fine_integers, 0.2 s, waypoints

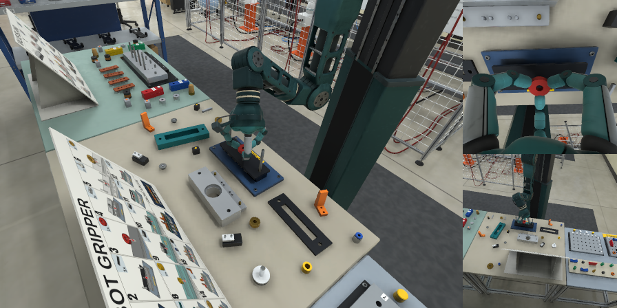R 302 128 58, 0 0 -100, -9 -100 0, 29, tips 0 -24 135, 19 11 135, -19 11 135. Base. Camera 433 659 551, -13 -72 -68, -99 14 4
30155,12812,5780,-31341,1341,-30,2908,0,-2371,13503,1939,1120,13522,-1941,1121,13517,0,0,0

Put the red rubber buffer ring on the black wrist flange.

30055,12774,4267,-31357,1437,60,1438,0,-1881,13212,1235,817,13214,-1237,818,13208,-19,0,-2
